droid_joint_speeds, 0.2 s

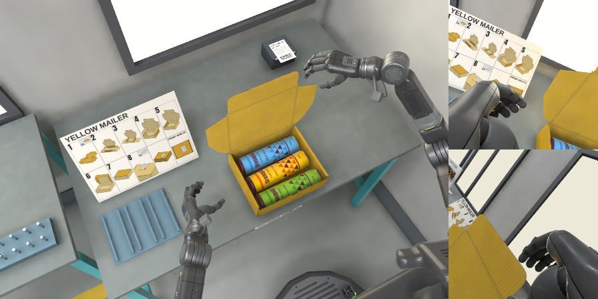R joints 81 32 -38 74 83 -61 -17, 652 -139 1205, 39 41 -83, 57 60 56, 49, tips 15 15 124, 21 79 125, 4 79 126, -12 80 122, -28 82 109. L joints 60 81 -62 116 61 -24 97, 520 284 1041, 38 -78 -50, -90 -44 0, 71, tips 15 -4 124, 21 -89 125, 4 -90 125, -13 -89 122, -27 -92 108. Torso joints 287. Base. Camera 107 385 2112, 44 -17 -88, -43 -90 -4

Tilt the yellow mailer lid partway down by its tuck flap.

[0.17, -0.48, -0.10, -0.50, -0.36, 0.41, 0.09, 0.48, 0.000, 0.000, 0.000, 0.000, 0.000, 0.000, 0.000, 0.000, 0.000, 0.000, 0.000, 0.000, 0.000, 0.000, 0.000, 0.00, 0.00, 0.00, 0.00, 0.00, 0.00, 0.00, 0.26, 0.000, 0.000, 0.000, 0.000, 0.000, 0.000, 0.000, 0.000, 0.000, 0.000, 0.000, 0.000, 0.000, 0.000, 0.000, 0.000, 0.000, 0.000, 0.00]
